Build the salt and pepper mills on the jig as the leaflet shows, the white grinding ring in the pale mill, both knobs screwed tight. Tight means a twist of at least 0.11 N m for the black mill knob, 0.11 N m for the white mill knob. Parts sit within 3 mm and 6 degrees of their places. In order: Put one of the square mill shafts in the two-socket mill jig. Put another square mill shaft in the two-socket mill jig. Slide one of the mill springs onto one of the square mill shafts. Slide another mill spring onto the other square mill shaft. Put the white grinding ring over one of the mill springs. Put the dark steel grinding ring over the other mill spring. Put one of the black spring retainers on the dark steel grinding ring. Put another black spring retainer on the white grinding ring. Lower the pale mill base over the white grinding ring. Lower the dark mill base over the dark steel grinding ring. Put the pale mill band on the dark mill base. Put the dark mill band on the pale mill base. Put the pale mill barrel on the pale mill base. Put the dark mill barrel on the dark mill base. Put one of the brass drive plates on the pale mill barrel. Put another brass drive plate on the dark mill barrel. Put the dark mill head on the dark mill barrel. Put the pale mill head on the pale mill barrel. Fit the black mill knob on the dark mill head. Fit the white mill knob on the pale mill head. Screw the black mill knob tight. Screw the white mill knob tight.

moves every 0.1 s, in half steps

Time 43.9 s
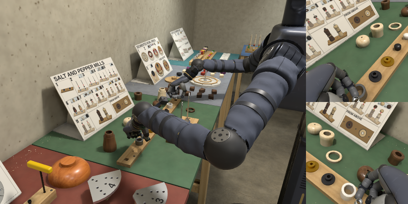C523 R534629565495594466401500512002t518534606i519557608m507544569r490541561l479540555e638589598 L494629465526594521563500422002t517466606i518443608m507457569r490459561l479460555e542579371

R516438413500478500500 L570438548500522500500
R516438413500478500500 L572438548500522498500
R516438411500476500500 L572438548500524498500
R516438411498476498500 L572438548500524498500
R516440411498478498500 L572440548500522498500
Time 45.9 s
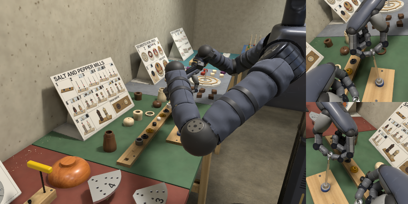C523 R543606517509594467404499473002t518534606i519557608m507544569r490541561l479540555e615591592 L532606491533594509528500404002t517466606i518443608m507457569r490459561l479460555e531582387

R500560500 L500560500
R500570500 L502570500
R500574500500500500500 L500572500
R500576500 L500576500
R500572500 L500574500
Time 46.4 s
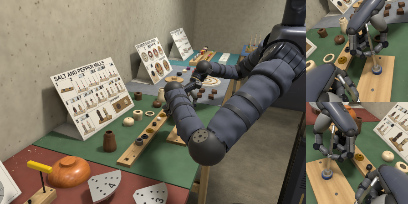C523 R543625517509594467404500473002t518534606i519557608m507544569r490541561l479540555e622597590 L532625491533594509527500404002t517466606i518443608m507457569r490459561l479460555e536588385

R502562500 L502562498
R502550500 L500548498
R500536500 L500536500
R500526500 L500528500
L500514500
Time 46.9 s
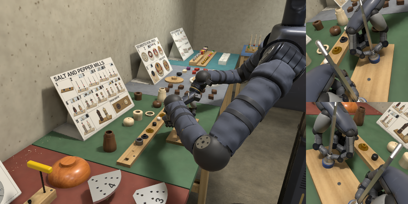C523 R543636517509594467404500473002t518534606i519557608m507544569r490541561l479540555e626601587 L532636491533594509528500404002t517466606i518443608m507457569r490459561l479460555e539592385

R500504500
hold
L500500500
Ri500499500m500500499 Lt500499500
Rm500500499 Lt500499500i500501500
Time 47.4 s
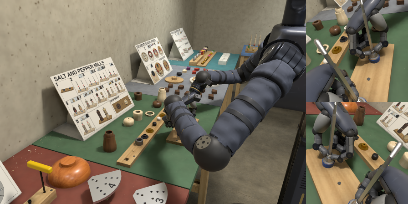C523 R543636517509594467404500473002t518534606i519557608m507544569r490541561l479540555e626601587 L532636491533594509528500404002t517466606i518443608m507457569r490459561l479460555e539592385

Rt500499500i500501500m500500501 Lt500501500i500499500
Rt500497501i500502500m500500501 Lt500503501i500498500
Rt500496501i500504500 Lt500504500i500497499
Rt500495501i500505500 Lt500505500i499496500
Rt498488501i498512500m500500502r500500502l500500502 Lt499511500i498487500m500500503r500500502l500500502
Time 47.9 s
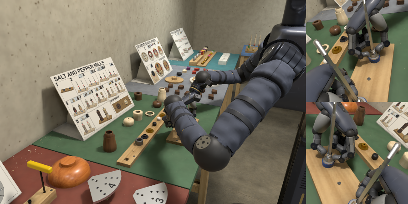C523 R543636517509594467404500473008t518530606i519562608m507544569r490541561l479540555e626601587 L532636491533594509528500404008t517470606i518439608m507457569r490459561l479460555e539592385

Rt497485501i497515500m500500504l500499503 Lt497510500i498484500m500500504l500501503
Rt498490501 Lt498509500m500500504r500501503
Rt500496499m500500503r500500502l500499502 Lm500500503r500500502l500501502
Lt501502500r500500502
Rt500500499r500500502 Ll501500501
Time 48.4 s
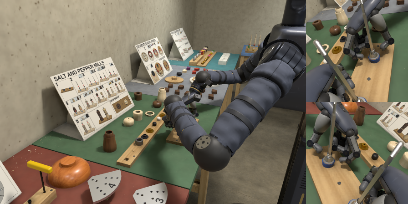C523 R543636517509594467404500473028t517517606i516576608m507544574r490541564l478539559e626601587 L532636491533594509528500404027t516482606i516424608m507457574r490460565l478461559e539592385

R500496502 L498498500r500500501
R499484510r500499501 L490484499
R495472520 L480470495
R489472535500502500500 L467470490500498500500
R485478550500504500500 L452480481500494500500
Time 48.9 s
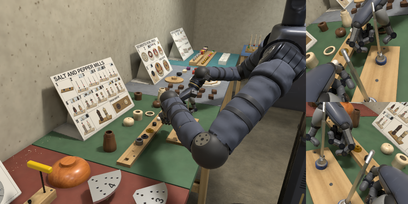C523 R542632522509594467404500473028t516517606i516576608m507544574r490540566l478539559e626598590 L528632490533594509528500404027t516482606i516424608m507457574r490460566l479461559e538590385

R479490570500510500500 L434490467500486500500
R472498585500516500500 L419498455500476500500
R469502597500518500500 L410504448500472500500
R466506600500520500500 L408506445500470500500
R466508600500520500500 L408506445500470500500
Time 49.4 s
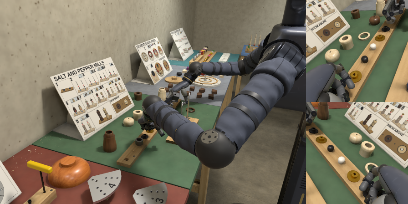C523 R533631547503594466401500489028t516517606i516576608m507544574r490540566l478539559e630592595 L504631476530594517550500414027t516482606i516424608m507457574r490460566l479461559e539584378

R469506597500520500500 L412506448500472500500
R475504577500514500500 L431506458500478500500
R483502552500510500500 L451504471500486500500
R493502525 L476502487
R497500508 L492500497500498502500
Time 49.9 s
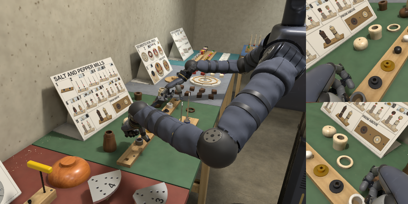C523 R528632562500594466400500499028t516517606i516577608m507544574r490540566l478539559e630590597 L490632468528594521562500421027t516482606i516424608m507457574r490460566l479461559e539582376

hold
hold
R492516499 L495516507
R484532500 L490530513
R484538498 L492536511
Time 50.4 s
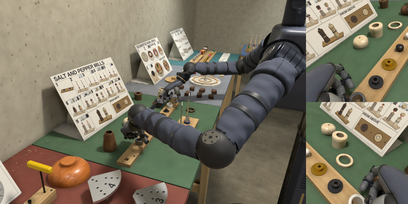C523 R525636562500594466400500499028t516517606i516577608m507544574r490540566l478539559e628591596 L489636470527594521562500422027t516482606i516424608m507457574r490460566l479461559e539584378

R492532499 L495532505
R500518500 L500518502
L502504500
Rm499500500
hold
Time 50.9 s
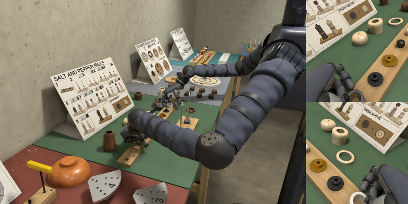C523 R525640562500594466400500499028t516517606i516577608m506544574r490540566l478539559e627593594 L489640471527594521562500422027t516482606i516424608m507457574r490460566l479461559e539586379

Rt501504500i501495500 Lt501496500i501504500
R498500500t501505500 Lt501495500i501505500
Ri501495500 L498500500i500505500
Ri500495500 Li500505500
Rt500502500i500495500 Lt500499500i500505500
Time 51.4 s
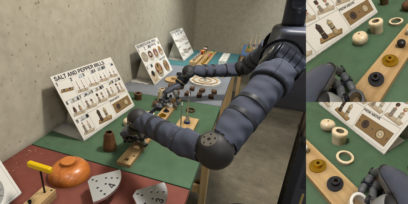C523 R524640562500594466400500499019t517522606i517569608m506544574r490540566l478539559e627593594 L488640471527594521562500422019t517477606i517430608m507457574r490460566l479461559e539586379

Ri501495500 Lt500499500i501505500
Rt500503500i500499500 Lt500497500i500500499
Rt500500499i500498499 Lt500499499i500502499
Rt500502499i500497498m501500498r500501498l501501499 Lt500498499i500503499m500500497r500500497l500500498
Rm501500497r500500497l501500497
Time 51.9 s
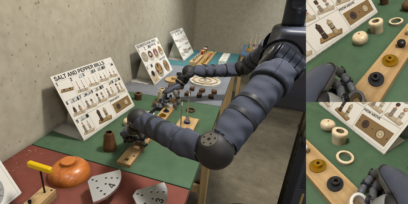C523 R524640562500594466400500499017t517524606i517567608m506544573r490540565l479539558e627593594 L488640471527594521562500422017t517476606i517432608m507457572r490460564l479461558e539586379

Rt500503500i500496499m500500497l501500497 Lt500497500i500504499m500500497r500500497l500500497
R500500500m500500497r500500497 Li501504499m500500497r500500497
Rm500500497r500500497l500501498 Lm500500497l501499498
Rt500502499m500500497 Lt500498499m500500497r500499498l500499498
Rm500500497r499501498l500501498
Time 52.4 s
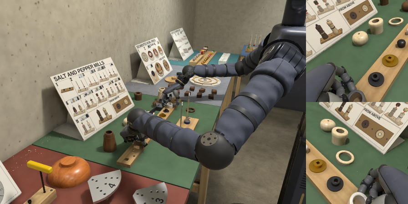C523 R524640562500594466400500499016t517525607i517567608m506544568r491540560l479540555e627593594 L488640471527594521562500422016t517476607i518432608m507457568r490459560l479460555e539586379

R500498500 L500496500
R500484500 L500484500m500499499r500499499l500499499
R500466498500498500500 L504466503500502500500
R506442483500494500500e498476518 L517440508500508500500
R515424462500490500500 L536422515500514500500e487470488
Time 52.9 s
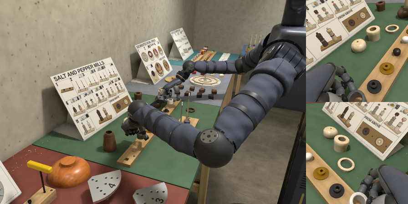C523 R525631560501594466400500496016t517525607i517567608m506544566r490541560l479541554e627590596 L491630472527594520559500419017t517476607i518432608m507456566r490458559l478459554e538584378

R524418443500488500500 L555416524500518500500
R530420429500486500500 L569420529500520498500
R533424422500486500500 L576426534500520498500
R533428418500486498500 L580430537500520500500
R534432416498486498500 L582432537500520500500
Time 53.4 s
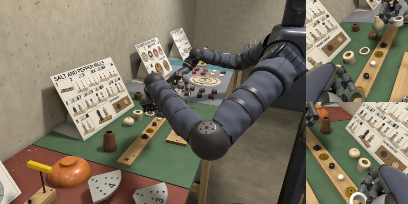C523 R534610540506594467401500483016t517525607i517567608m506544566r490541560l479541554e624586598 L510610481530594515543500410017t517476607i518432608m507456566r490458559l478459554e535578378

R532436413498488500500 L584434537500520498500
R534440414500488500500 L586438538500520498500
R534446416500486500500 L584444537500520498500
R527464431498490500500 L567466529500514500500
R519486452498494498500 L546486520500508500500
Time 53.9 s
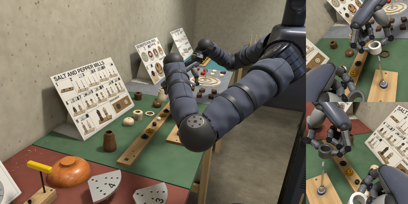C523 R542597520508594467403499474016t517525607i517567608m506544566r490541560l479541554e613585595 L530597489532594510529500404017t517476607i518432608m507456566r490458559l478459554e529578386

R509498477 L523496511
R503498492500498500500 L507498505500502498500
L500500500
hold
R500504500 L500502500502500500500
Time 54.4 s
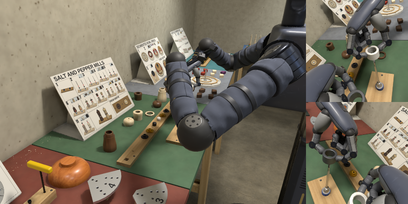C523 R543597517509594467404500473016t517525607i517567608m506544566r490541559l479541554e611586594 L533597491533594509527500404017t517476607i518432608m507456566r490458559l478459554e528579387

R500518502 L500516500
R500534502 L498534500502500500500
R500556502 L498556500502500498500
R500572502 L500572500
R500584500 L500584500
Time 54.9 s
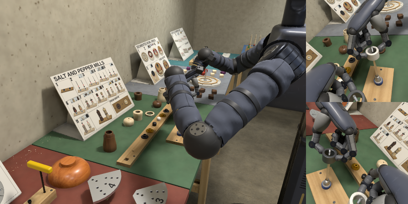C523 R543608518510594467404500472016t517525607i517567608m506544566r490541559l479541554e616590594 L532608491534593511527501404017t517476607i518432608m507456566r490458559l478459554e532583385

R500590500 L500590500
R502592500 L500590500
R502586500 L500586500
R502568500 L500568500
R500546500 L502548500
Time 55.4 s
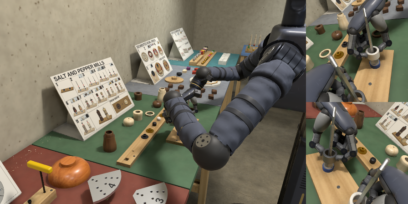C523 R543631518510594467404500472016t517525607i517567608m506544566r490541559l479541554e624598590 L532631491534593511527501404017t517476607i518432608m507456566r490458559l478459554e538590384

R500532500 L500532500
R500522500 L500522500
R500512500 L500512498
hold
hold
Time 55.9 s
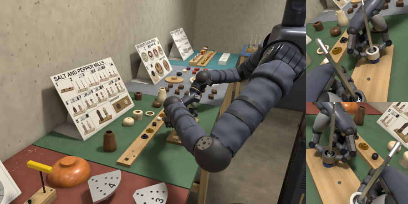C523 R543636518509594467404500473016t517525606i517567608m506544566r490541559l479541554e626599589 L532636491534594511527501404017t517475607i518432608m507456566r490458559l478459554e540592384

hold
Rt500501499i500498499 Li500502499
Rt500500501i500499500 Lt499500500i500501500
Rt500498500i500501500 Lt500502500i500499500
Rt500497500i500503500 Lt500503500i500497500
Rt499496500i499504500 Lt500505501i500496500
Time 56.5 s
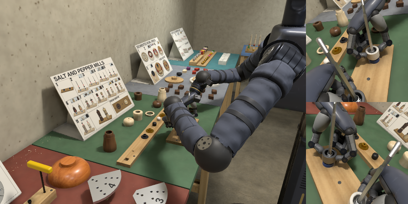C523 R543636518509594467404500473019t517523607i517569608m506544566r490541559l479541554e626599589 L532636491534594511527501404019t517477607i517430608m507456566r490458559l478459554e540592384

Rt499494500i499507500m500500502r500500502l500500501 Lt499505500i499494499m500500502r500501502l500501501
Rt499496500m500500505r500500503l500499504 Lm500501505r500502503l501502503
Rm500500506r500500503 Lm500500505r500501505l500501504
Ri500500499m500500505r500500503l501499504 Lm500500505r500500504l500501504
Rm500500503l500500502 Lr500500502l500500502
